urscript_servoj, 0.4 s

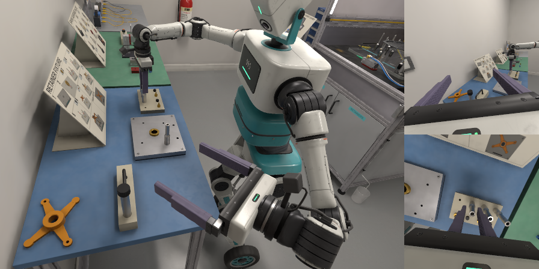R joints 84 48 -82 85 -94 93 20, 523 -295 99, 0 0 -100, 30 -95 0, 34. L joints -12 47 61 106 -57 81 -44, 396 435 344, 73 -68 -7, -68 -73 2, 128. Torso joints 358. Base. Camera 446 761 709, -17 -75 -64, -99 13 11
servoj([1.4666, 0.8373, -1.4330, 1.4890, -1.6465, 1.6269, 0.3429]) # right
rq_move(188) # right
servoj([-0.2164, 0.8275, 1.0594, 1.8421, -0.9982, 1.4070, -0.7714]) # left
rq_move(0) # left
set_torso([0.358])
set_base([0.000, 0.000, 0.0000])

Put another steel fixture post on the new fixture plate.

servoj([1.4603, 0.8328, -1.4351, 1.4808, -1.6503, 1.6198, 0.3282]) # right
set_base([0.000, 0.000, -0.0001])
